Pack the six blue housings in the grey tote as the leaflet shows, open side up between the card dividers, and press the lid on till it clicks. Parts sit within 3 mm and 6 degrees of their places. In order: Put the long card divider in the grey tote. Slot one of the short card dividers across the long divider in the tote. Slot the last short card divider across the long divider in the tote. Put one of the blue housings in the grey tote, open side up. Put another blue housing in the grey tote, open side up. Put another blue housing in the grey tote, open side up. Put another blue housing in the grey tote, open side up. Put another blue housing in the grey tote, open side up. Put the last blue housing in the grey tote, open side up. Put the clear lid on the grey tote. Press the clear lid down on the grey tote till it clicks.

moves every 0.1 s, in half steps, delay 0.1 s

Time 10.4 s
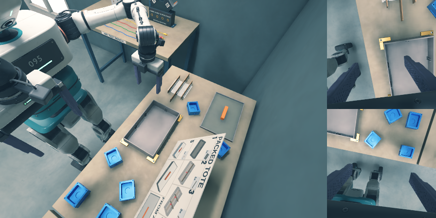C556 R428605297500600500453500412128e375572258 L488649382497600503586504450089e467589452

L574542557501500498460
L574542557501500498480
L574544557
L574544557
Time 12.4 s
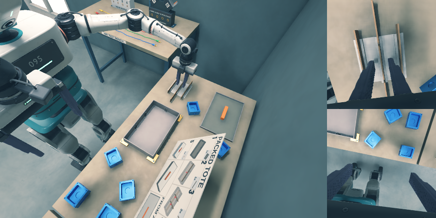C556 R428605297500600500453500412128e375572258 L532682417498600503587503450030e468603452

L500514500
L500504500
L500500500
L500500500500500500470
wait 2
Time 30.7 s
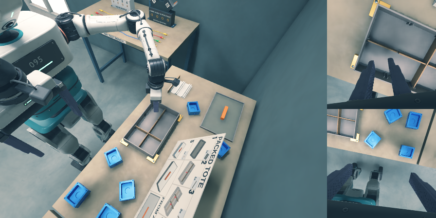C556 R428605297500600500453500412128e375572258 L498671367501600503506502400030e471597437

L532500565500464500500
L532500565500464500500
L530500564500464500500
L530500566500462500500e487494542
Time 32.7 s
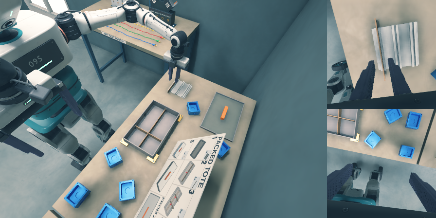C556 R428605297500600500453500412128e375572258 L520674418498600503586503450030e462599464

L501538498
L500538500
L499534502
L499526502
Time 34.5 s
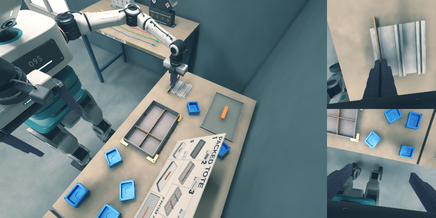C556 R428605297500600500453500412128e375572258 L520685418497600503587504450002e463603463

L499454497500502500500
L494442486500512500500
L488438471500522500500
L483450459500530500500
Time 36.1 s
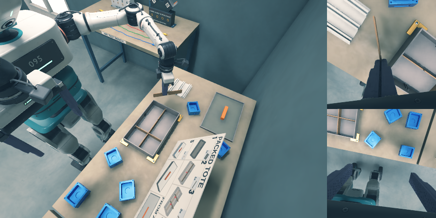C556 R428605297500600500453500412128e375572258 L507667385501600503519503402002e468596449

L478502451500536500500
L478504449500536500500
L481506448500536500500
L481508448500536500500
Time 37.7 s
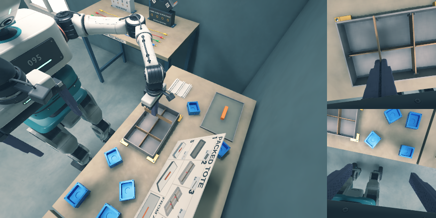C556 R428604297500600500453500412128e375571258 L495671356503600502450503413002e472597427

L500520500
L500522500
L500520500
L498520499
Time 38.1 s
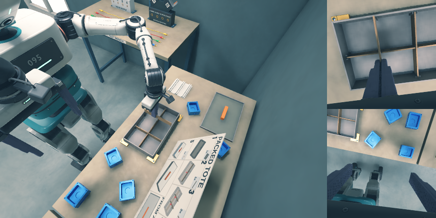C556 R428604297500600500453500412128e375571258 L495676356503600502450503413002e472599427

L498522499
L500524500
L500522500
L501520498
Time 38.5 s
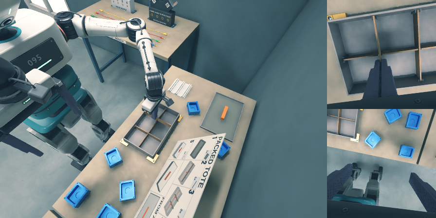C556 R428604297500600500453500412128e375571258 L495680356503600502450503413002e472602427

L503518499
L501514498
L500508500
L500504500
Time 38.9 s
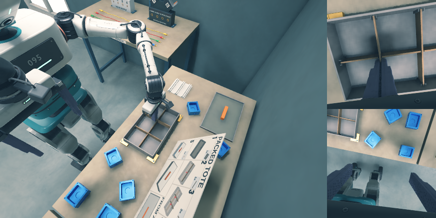C556 R428604297500600500453500412128e375571258 L495684355503600502450503413002e472604426

hold
hold
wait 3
L500504500
hold
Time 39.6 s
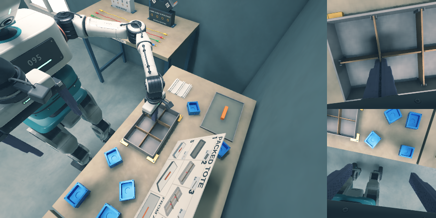C556 R428604297500600500453500412128e375571258 L495684355503600502450503413002e472604426

hold
hold
L500500500500500500524
hold
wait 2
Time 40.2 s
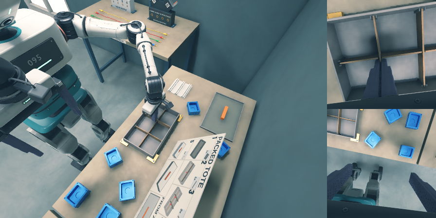C556 R428604297500600500453500412128e375571258 L495685355503600502450503413003e472604426

hold
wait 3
L500496500
L502490501
L501476503
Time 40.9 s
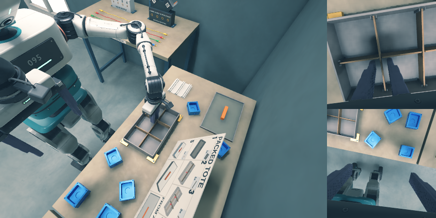C556 R428604297500600500453500412128e375571258 L495685355503600502450503413026e472604426

L494466505
L469464513e500476525
L438470525e500476542
L420476534e497484549
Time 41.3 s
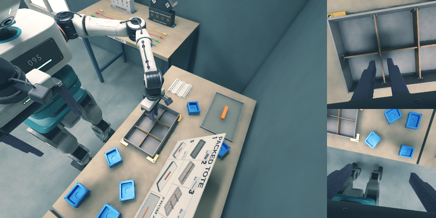C556 R428605297500600500453500412128e375571258 L493678357503600502450503413026e472601429

L415480536e496488547
L415480538e495488544
L415478538
L414480540
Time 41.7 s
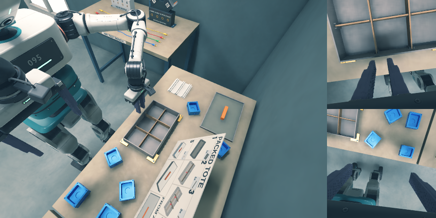C556 R428604297500600500453500412128e375571258 L475673364504600502450503413026e471598439

L414482540
L417482537
L423482532
L440486525e496486511
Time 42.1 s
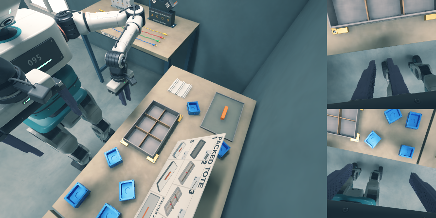C556 R428604297500600500453500412128e375571258 L456669373504600502450503413026e469596446

L459492519
L478496510
hold
hold
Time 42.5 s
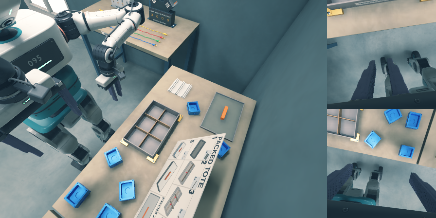C556 R428604297500600500453500412128e375571258 L447667377503600502450503413026e469594448

hold
hold
B500500505
B500500514
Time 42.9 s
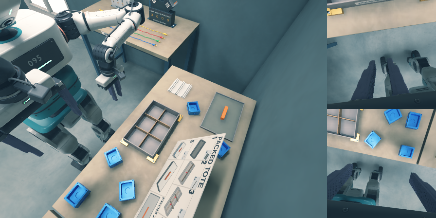C556 R428604297500600500453500412128e375571258 L447667377503600502450503413026e469594448

B500500524
R501496503 L499496502 B500500534
L499496502 B500500543
B500500551
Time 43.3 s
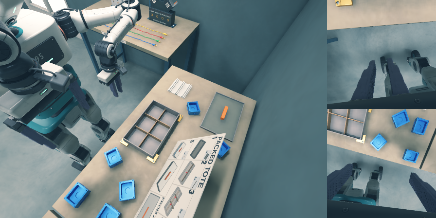C556 R435604304500600500461500408128e383571260 L446666385502600502458503409026e464594456

B500500558
R502500501 L499500502 B500500565
B500500571
B500500575
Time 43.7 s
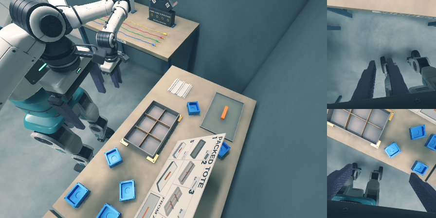C556 R448604320500600500479500402128e404571267 L444666402502600503475503403026e449594474

R499500502 B500500577
B500500578
B500500579
B500500578
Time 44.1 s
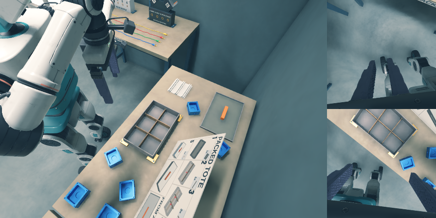C556 R459604344500600500502500400128e429571282 L436666422501600503499503400026e424594493

B500500576
B500500573
L500500500 B500500568
B500500562
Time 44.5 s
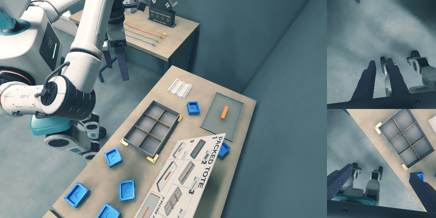C556 R464604368500600500525500403128e450571302 L424666440501600503522503402026e395594506

B500500555
B500500548
R501500498 B500500539
B500500530
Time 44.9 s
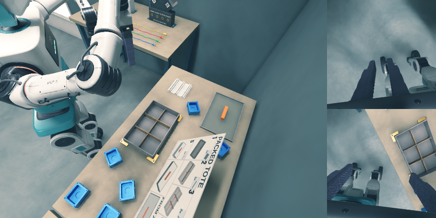C556 R465604386500600500540500409128e462571319 L413666450500600503537503407026e373594511

B500500520
R501500498 L503500499 B500500510
R501504498 L503504499 B503500502
B512500500
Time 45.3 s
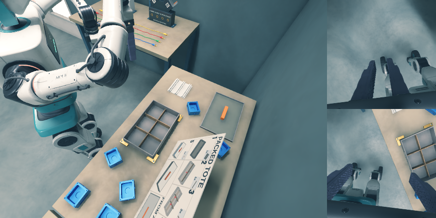C556 R464604392500600500545500411128e466571326 L410666453500600503542503409026e364594512

B524500500
B535500500
B545500500
R503502499 B553500501
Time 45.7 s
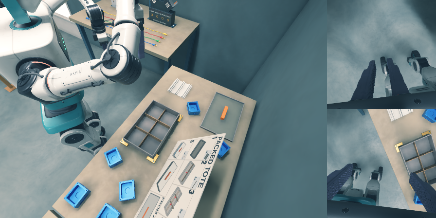C556 R475604397500600500545500411128e474571330 L420667458500600504542503409026e373594516

B559500501
B563500501
B564500501
B564500501
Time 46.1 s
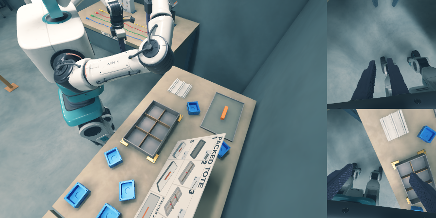C556 R498605409500600500545500411128e497571342 L444667470500600503542503409026e395594528

B561500501
B556500501
B548500500
B540500500
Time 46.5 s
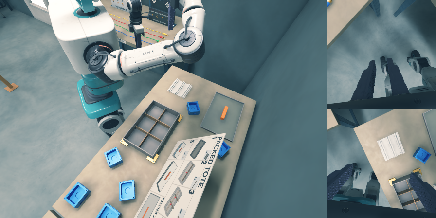C556 R522605422500600500546500411128e521571355 L467667483500600503543503410026e419594540

R496498499 B530500500
B519500500
hold
B500500497
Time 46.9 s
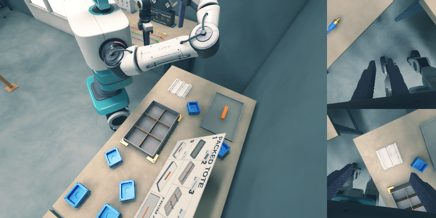C556 R532605427500600500546500411128e533571361 L477667488499600503543503410026e431594547

B499500490
B500500482
B501500475
R501496498 L503496499 B501500468
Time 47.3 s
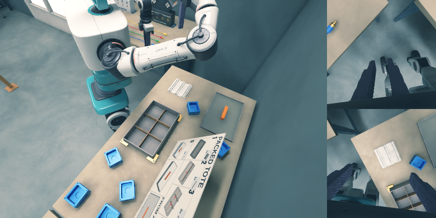C556 R532605423500600500542500409128e532571358 L480667486500600503539503408026e435594546

B500500461
R501498498 B500500455
B500500449
B500500443
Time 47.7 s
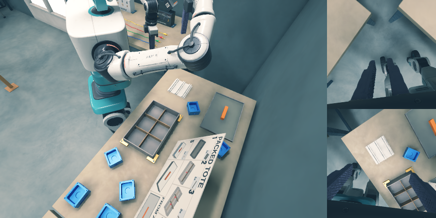C556 R532604409500600500530500405128e524571346 L488666478500600503527503404026e450594544

B500500438
B500500433
B500500429
B500500426
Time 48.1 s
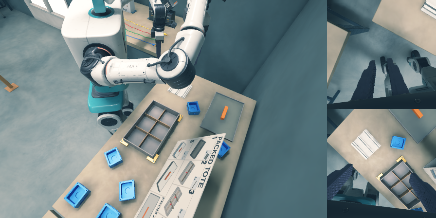C556 R529604387500600500511500401128e510571328 L499666464501600503508503400026e474594536

B500500423
B500500420
R499500497 B500500418
B500500418
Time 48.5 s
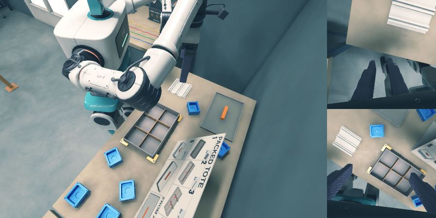C556 R519604363500600500487500401128e487571310 L509666444502600503484503401026e501594521

B500500418
B500500418
B500500418
B500500420
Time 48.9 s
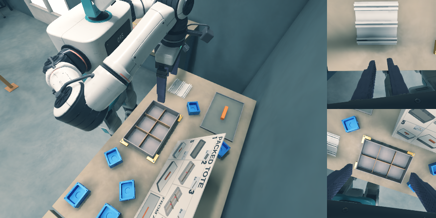C556 R503604340500600500463500407128e458571297 L513666421502600503460503409026e526594498

B500500423
B500500426
B500500429
B500500432
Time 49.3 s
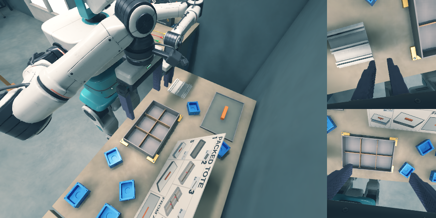C556 R483604323500600500442500419128e429571292 L513666400503600502439503421026e542594471

B500500437
B500500443
R501500503 B500500449
B500500454
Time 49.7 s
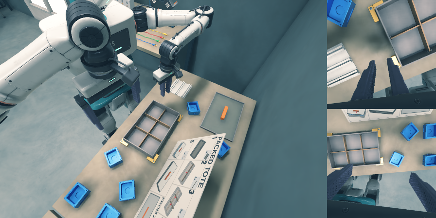C556 R465604313500600500428500431128e405571293 L508666383503600501426503433026e551594446

B500500461
B500500468
R502498501 B500500475
B500500481
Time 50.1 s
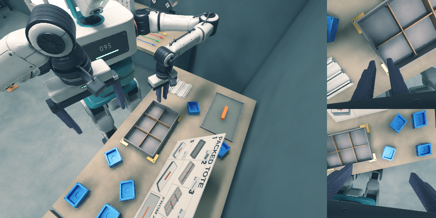C556 R453604309500600500420500440128e390571296 L504666374503600501418503442026e554594430

B500500489
R502506501 L501504503 B501500496
B510500499
B523500500
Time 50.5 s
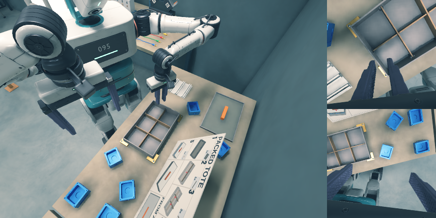C556 R451604309500600500419500442128e386571297 L503667372504600501417503445026e554594425

B531500500
B526500500
B513500500
hold
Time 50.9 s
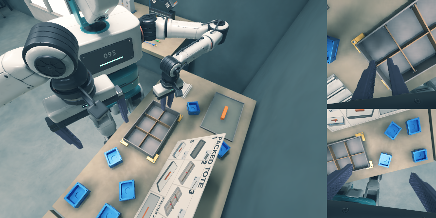C556 R458605298500600501419500442128e393571288 L510667362503600501417503445026e561594417

hold
hold
hold
hold
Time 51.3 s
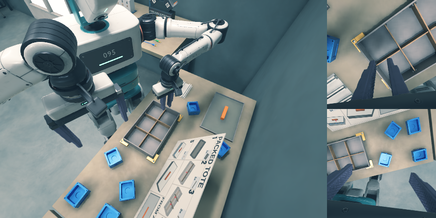C556 R458605299500600500419500442128e393571288 L510667363503600501417503445026e561594416

hold
L519502506500506500487
L543506511500514500500
L565510520500522500500
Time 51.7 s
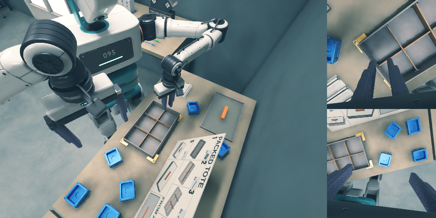C556 R457605299500600500419500442128e393571288 L513667363503600501415503447025e561594418

L582512526500528500500
L592514529500532500500
L594514529501532498500
L594514529501532498500
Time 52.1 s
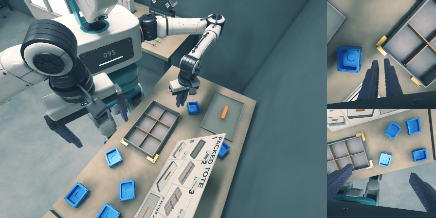C556 R458605299500600500419500442128e393571288 L531670369503600500406502467013e563597435

L588516527501530498500
L569516521501524498500
L548514515501516498500
L525508508501508498500
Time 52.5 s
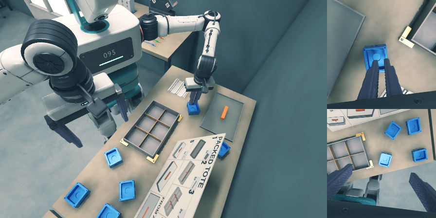C556 R458604300500600500419500442128e393571288 L547673374503600499401503486013e561600448

hold
hold
hold
hold
hold
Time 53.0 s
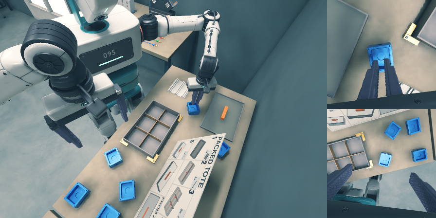C556 R458605299500600500419500442128e393571288 L549674374504600499401504488013e561600449

L499498497
L499496497
hold
hold
hold
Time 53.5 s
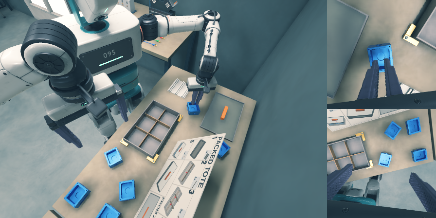C556 R458605299500600500419500442128e393571288 L549673374504600499401504488013e561600449

L502516501e499496502
L502530501
L502536501
L501538498
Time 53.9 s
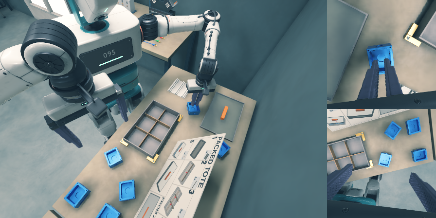C556 R458604299500600500419500442128e393571288 L549677374504600499401504488013e561600449

L501534498
L501528498500500500517
L500518500
hold
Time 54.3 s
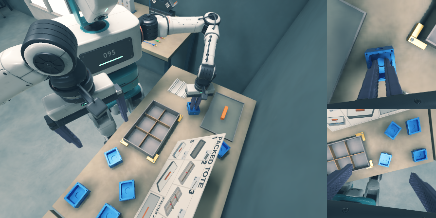C556 R458605299500600500419500442128e393571288 L550684374503600500401503488013e561602447

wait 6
L502500501
hold
hold
hold
L499496502
L499490502
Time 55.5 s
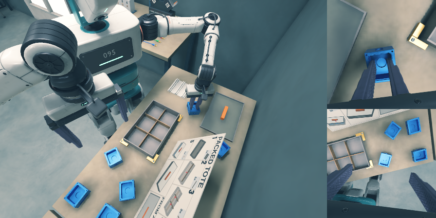C556 R458605299500600500419500442128e393571288 L550685374504600500401503488025e561602447

L500472500
L499454497
L492434493500504500500
L481422486500508500500
